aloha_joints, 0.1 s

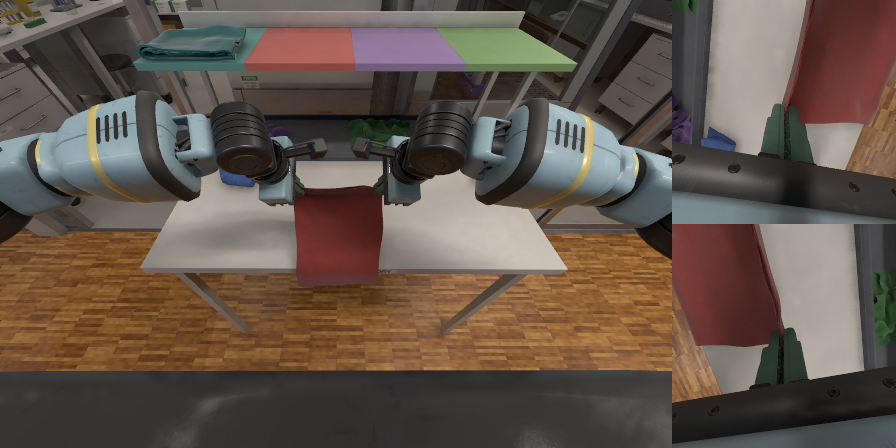R joints 106 36 -83 110 62 -75 -17, 552 -94 986, 47 20 -86, 88 0 48, 3. L joints 111 34 -89 109 63 -72 -15, 552 81 985, 47 -21 -86, -88 1 -48, 3. Torso joints 438. Base. Head 0 52. Camera 172 0 1343, 62 0 -78, 0 -100 0
[1.930, 0.591, -1.548, 1.901, 1.107, -1.256, -0.254, 0.03, 1.849, 0.624, -1.446, 1.920, 1.074, -1.314, -0.299, 0.03, 0.438, 0.000, 0.000, 0.000, -0.001, 0.899]

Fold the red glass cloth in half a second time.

[1.914, 0.571, -1.554, 1.824, 1.089, -1.216, -0.301, 0.00, 1.843, 0.601, -1.461, 1.839, 1.059, -1.268, -0.345, 0.02, 0.439, 0.000, 0.000, 0.000, -0.001, 0.898]
